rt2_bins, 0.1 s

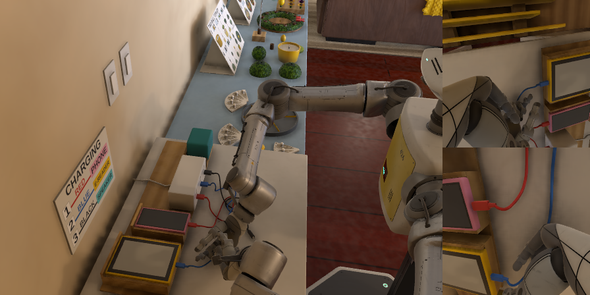R 627 230 864, 65 76 -8, -2 -9 -100, 16, tips 15 28 134, 16 74 136, 6 47 81, -11 43 71. L 565 267 964, 49 -85 -19, 2 -21 98, 16, tips 15 -28 134, 16 -74 136, 7 -47 80, -11 -44 71. Base. Camera 461 921 1805, 12 -77 -63, -98 -17 2

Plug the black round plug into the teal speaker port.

0 119 122 132 128 128 128 215 128 128 128 128 128 128 128 128 128 128 128 128 128 128 128 128 128 128 214 128 128 128 128 128 128 128 128 128 128 128 128 128 128 128
